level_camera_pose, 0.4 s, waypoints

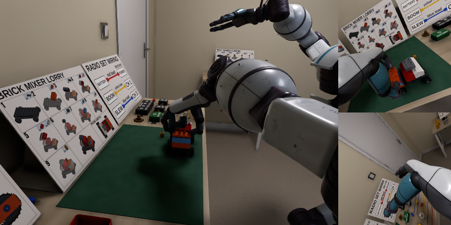R 225 -37 1108, -95 25 -17, -12 22 97, 119, tips 21 -14 152, 30 130 154, 6 130 155. L 56 335 688, 0 100 10, 100 1 -10, 33, tips 24 -21 138, 24 -95 139, 9 -55 81. Base. Camera 414, 1 35 94, 100 -4 0
R556491527405525483488522597119t500500500i500500500m500500500 L514584422500600510600501490033t500500500i500500500m500500500 B500500500

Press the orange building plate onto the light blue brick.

L514587422501600509600500490018t500497500i501503501
